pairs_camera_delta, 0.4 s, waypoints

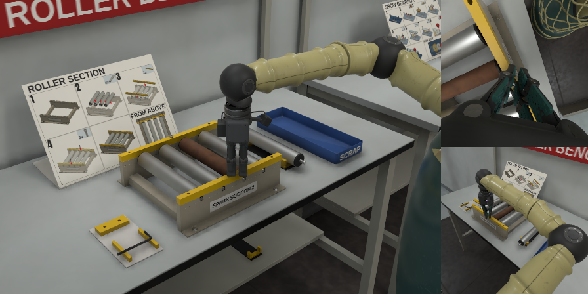R 42 53 1318, 1 88 47, -3 47 -88, 9. Camera 783, -1 -88 -47

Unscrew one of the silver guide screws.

position x=+0 y=-1 z=+2 rotation rx=-0.1 ry=-8.7 rz=-4.5 grip=-9
